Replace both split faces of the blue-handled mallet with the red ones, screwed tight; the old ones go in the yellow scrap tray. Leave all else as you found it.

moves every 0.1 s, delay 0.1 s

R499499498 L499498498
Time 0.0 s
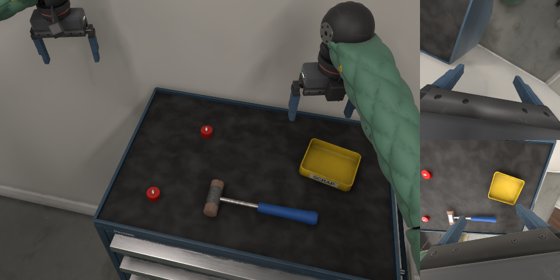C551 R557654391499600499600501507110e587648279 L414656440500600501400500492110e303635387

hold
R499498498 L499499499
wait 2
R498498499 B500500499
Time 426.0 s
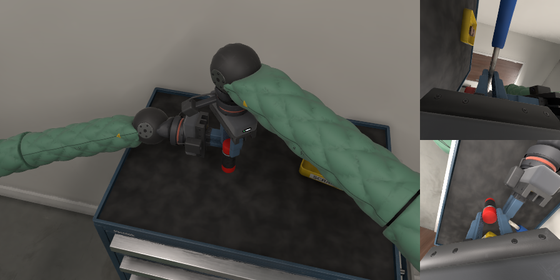C551 R511667380500600499468501595029e584622279 L517674390597500476501400501010e343708396

R498500499501537500500
R498500499501533499500
R498499499500528500500
R497499500500521500500
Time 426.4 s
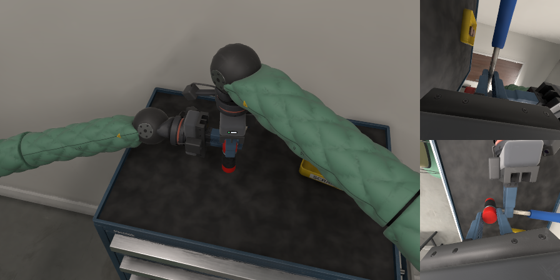C551 R511666380500600499514501599029e584621279 L517674390597500476501400501010e343708396

R497500500501515500500
R498500500501509500500
R498500499
hold
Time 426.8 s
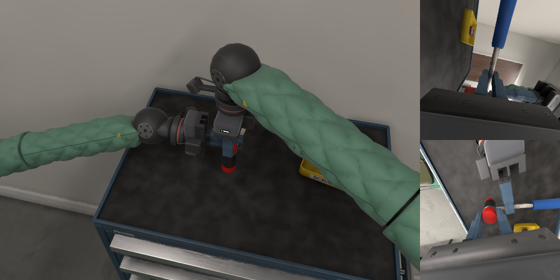C551 R511667380500600499528501596029e584621279 L517674390597501476501400501010e343708396

hold
R498498499500500500500
hold
R498499500
hold
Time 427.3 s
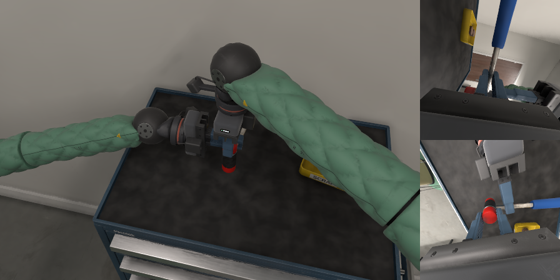C551 R511666380500600498528502596029e584621279 L517674390597500476501400501010e343708396

hold
R498498499
R498497499
R497497500
R497497500
hold
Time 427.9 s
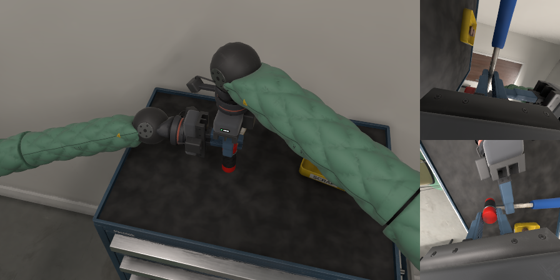C551 R511666380500600498528502596029e584621279 L517674390597500476501400501010e343708396

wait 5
R498497500
R499496499
hold
R499496499
hold
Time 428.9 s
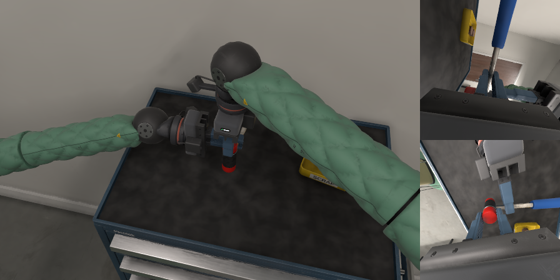C551 R511666380500600498528502596029e584621279 L517674390597500476501400501010e343708397

R498498499500500500500 L498497499501500499500
hold
hold
R499498499 L499497498
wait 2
R498498499500500500514
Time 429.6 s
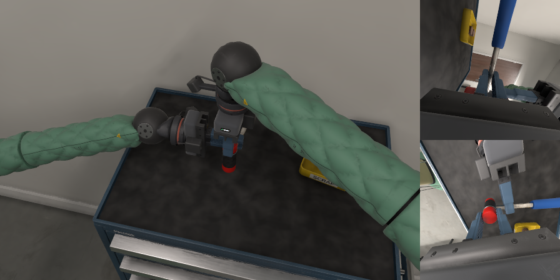C551 R511666380500600498528502596029e584621279 L517674390597500476501400501010e343708397

R498498499500500500513
hold
hold
hold
R499498499500493500500
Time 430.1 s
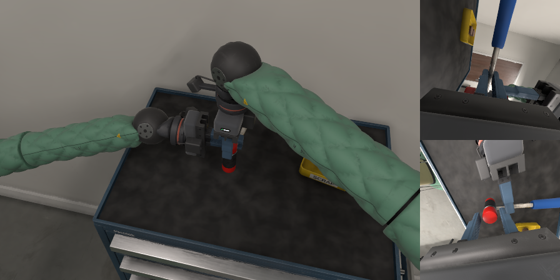C551 R511666379499600498528502596042e584621279 L517674390597500476501400501010e343708396

R499498499500482500500
R499499500501468500500
R498499500501456500500
R498498499500450499500e498504507
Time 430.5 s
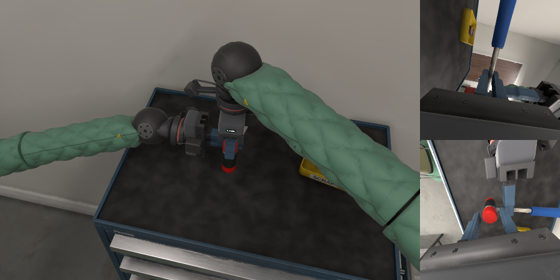C551 R512666380500600498496502600042e584623279 L517674390597500476501400501010e343708396

R498498499500448499500
R498498499500448500500
R498499499500448500500e499507505
R499499499500449500500
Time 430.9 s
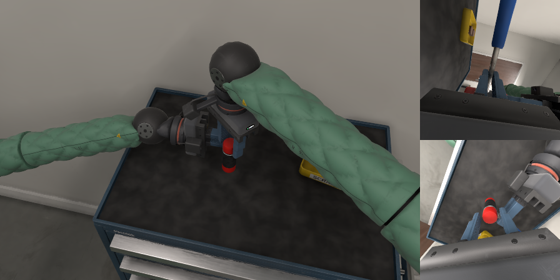C551 R511666381501600498430502572042e584624280 L517674390597500476501400501010e343708396

R499499499500447500500
R498499499500448500500e499506504
R498498499500448500500
R498498499500448500500
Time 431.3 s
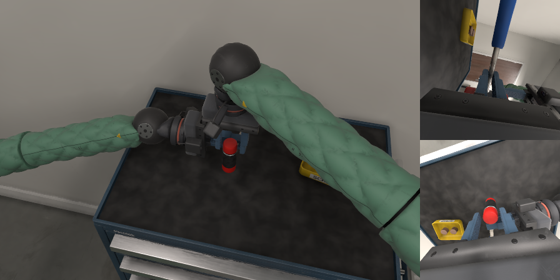C551 R510666381502600500400502506042e584626280 L517674390597500476501400501010e343708397

R499498500500447500500e499505504
R499498500500447500500
R498497500501447500500
R498498499500447500500
